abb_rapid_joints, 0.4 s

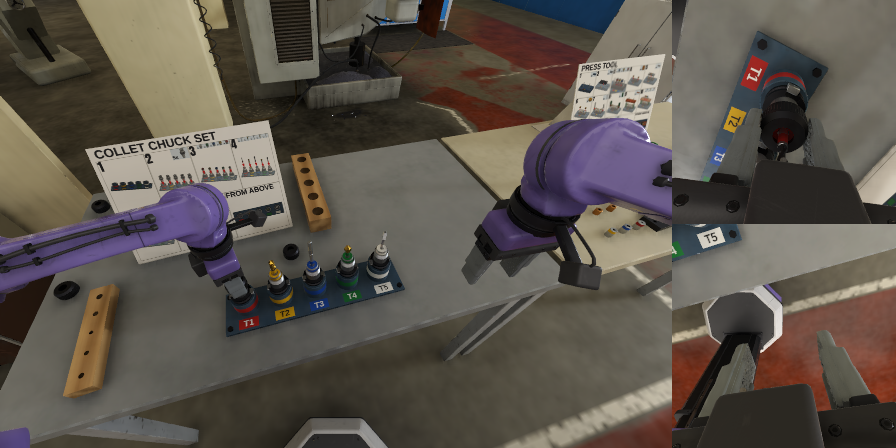R joints 154 68 50 131 -24 -113 82, 356 -248 1104, 1 0 -100, 19 -98 0, 59. L joints 103 63 78 126 -52 -105 -144, 405 210 976, 0 0 -100, 86 52 0, 40. Torso joints 759. Base. Head 0 49. Camera 128 0 1473, 66 0 -75, 0 -100 0
T_ROB_R: MoveAbsJ [153.9,68.3,49.9,130.9,-24.2,-113.4,81.6], vmax, fine, tool0;
T_ROB_R: g_MoveTo 59.2;
T_ROB_L: MoveAbsJ [103.0,63.2,78.1,126.1,-52.3,-104.5,-143.7], vmax, fine, tool0;
T_ROB_L: g_MoveTo 40.5;
Set_torso [759.1];
Set_base [0.0,0.0,0.0];
Set_head [-0.1,48.7];

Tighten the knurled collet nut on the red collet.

T_ROB_L: MoveAbsJ [102.9,63.2,78.2,126.1,-52.3,-104.6,-144.2], vmax, fine, tool0;
T_ROB_L: g_MoveTo 61.5;
